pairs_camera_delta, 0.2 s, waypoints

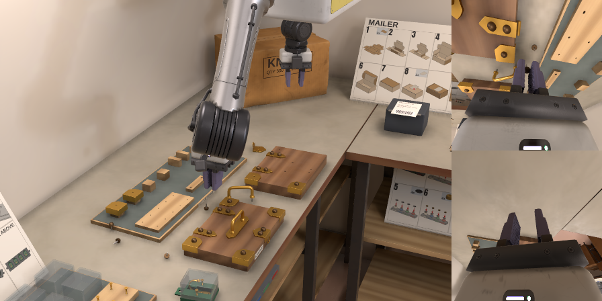R 220 -221 2100, 1 91 43, 100 -3 4, 30. L -31 79 1635, 1 90 43, -90 -18 39, 11. Base. Camera 1648, -1 -90 -43

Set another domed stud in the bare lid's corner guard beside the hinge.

R: position x=+0 y=+0 z=+0 rotation rx=+0.0 ry=-0.1 rz=+0.0 | L: position x=+37 y=-22 z=+32 rotation rx=+0.0 ry=-0.4 rz=-0.2 grip=-10 | base forward=+0 left=+0 turn_left=+0.0
